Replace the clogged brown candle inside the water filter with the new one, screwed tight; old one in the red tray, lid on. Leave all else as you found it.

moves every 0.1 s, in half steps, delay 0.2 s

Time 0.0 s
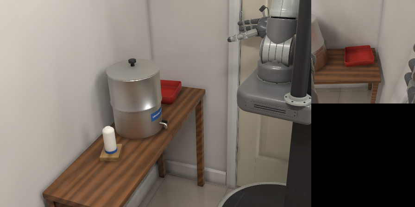C528 R584652699413528541544506589152t500408676i530590678m500590678r470590678e620546630

hold
B495500500
B482500500
B466500500
B457500500
B457500499
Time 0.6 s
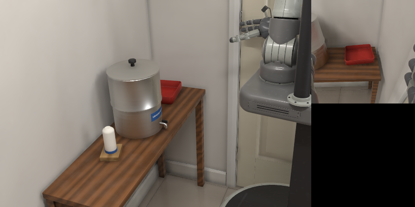C528 R588652697413528541544506589152t500408676i530590678m500590678r470590678e623546629

B466500499
B481500500
hold
hold
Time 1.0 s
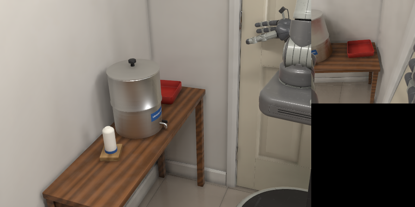C528 R603652687413527542545506589152t500408676i530590678m500590678r470590678e638546619

hold
hold
R483480494502494486500
R461460489505488471500
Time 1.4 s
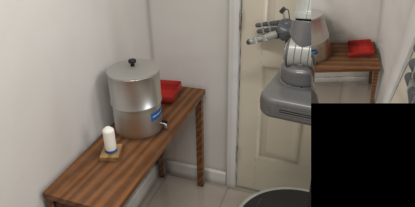C528 R603652687413528541545506589152t500408676i530590678m500590678r470590678e639546618

R439452478505482465500
R426454474502478461500
R415460474501478461500
R409466469500480462500
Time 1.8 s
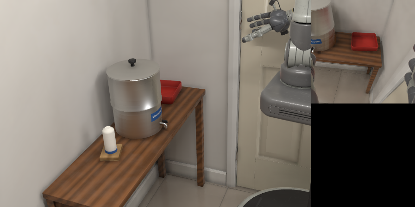C528 R593644684417545533535495594152t500408676i530590678m500590678r470590678e629540603

R407470468498482466500
R408472470499482469500
R406476470500484471500
R404480469500486476500e483504466
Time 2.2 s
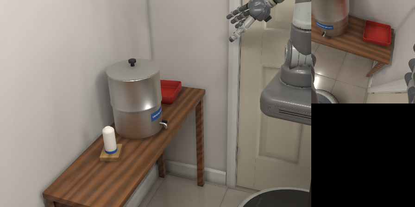C528 R573637677429567521517488598152t500408676i530590678m500590678r470590678e619539580

R404482469500488480500e484504477
R406486470504488482500
R405488467510488483500
R403488466517488482500
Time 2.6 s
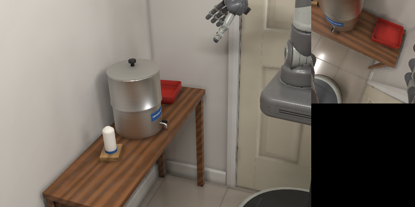C528 R552633670440579515505485599152t500408676i530590678m500590678r470590678e616540572

R403490466525488483500
R405494467531490486500e504502486
R405498467525494498500e511498505
R404500469512498512500e504496520
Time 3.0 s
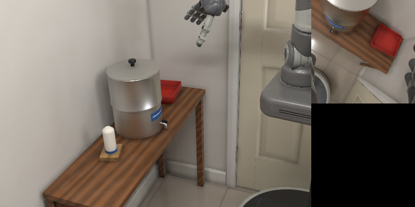C528 R531631663450584522493470595152t500408676i530590678m500590678r470590678e614540568

R406504474495506524500
R408508475480514533500
R409512478480518533500
R413516479487518529500
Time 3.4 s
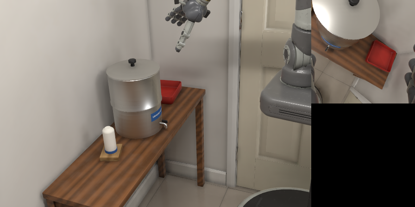C528 R509631656442577527498466594152t500408676i530590678m500590678r470590678e615540573

R437514484491512520500
R466510493495508511500
R481506498497506507500
R481508498497506505500
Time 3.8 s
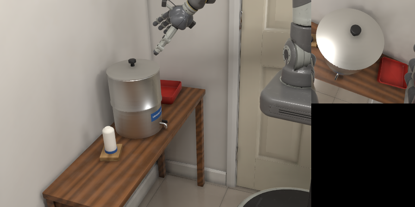C528 R493634651433569526513476596152t500408676i530590678m500590678r470590678e614539586

R479508497497506505500
R481506498497504505500
R481506498497504505500
R479506497497506505500
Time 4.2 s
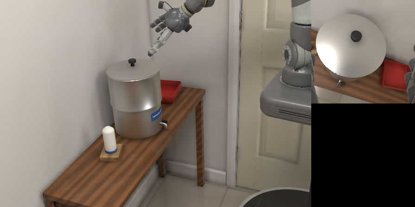C528 R489635651431567528518479596152t500408676i530590678m500590678r470590678e613539592

R480506495497506505500
R481506493498504504500
R484508497496506505500
R483512499496508505500
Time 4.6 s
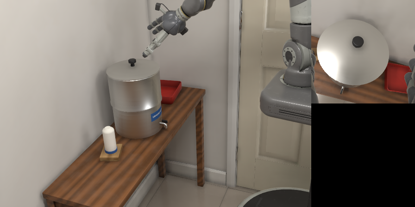C528 R485637650429565529522482596152t500408676i530590678m500590678r470590678e611539596

R483514499496506505500
R481514498496506505500
R484514501496508505500
R483512499495508506500
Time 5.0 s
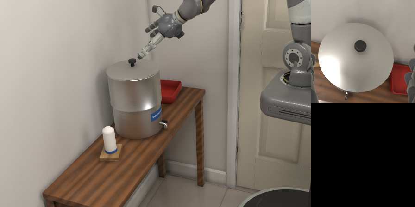C528 R481639649428563529527486595152t500408676i530590678m500590678r470590678e607540597

R484512497495506506500
R485512500494506504500e479506501
R482518501491508505500
R475524497489510510500
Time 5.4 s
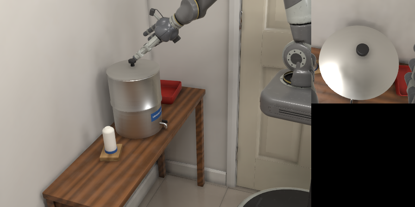C528 R477642649427562531533492594152t500408676i530590678m500590678r470590678e602541599

R484522506491510509500
hold
hold
R501500498
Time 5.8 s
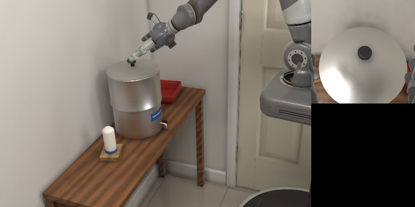C528 R473646650426560531539500592152t500408676i530590678m500590678r470590678e597543602

hold
R500500500498500499500i500503499r500503499
Ri500512494r500512494
Ri500520490r500520490
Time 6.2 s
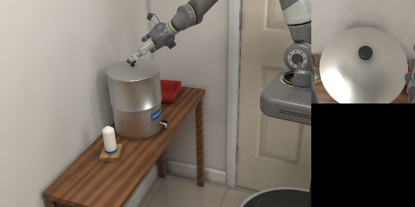C528 R473647649426560531539500592152t500408676i530590678m500590678r470590678e597543602

Ri500528483r500528483
Ri500522485r500522485
Ri500512491r500512491
Ri500506495r500506495
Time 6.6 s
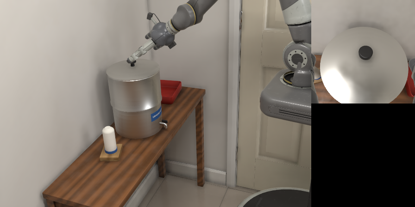C528 R473646649426560531539500592152t500407676i530616665m500590678r470616665e597543602

hold
Rt500501500m500499500
R495504506t500503501i500501499m500496501r500501499
R486510511t500510504i500498501m500484505r500498501
R483516512t500507500i500501499m500493500r500501499
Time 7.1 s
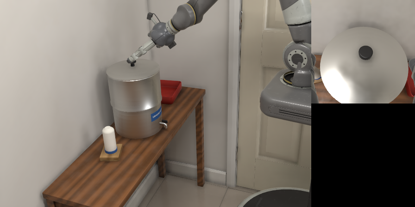C528 R473646649426560531539500592152t500408676i530624658m500590678r470624658e597543602

R485518508t500509499m500492498
R489518506t500506498m500496497
R491518505t500507498m500493498
R491518505t500507499m500490499
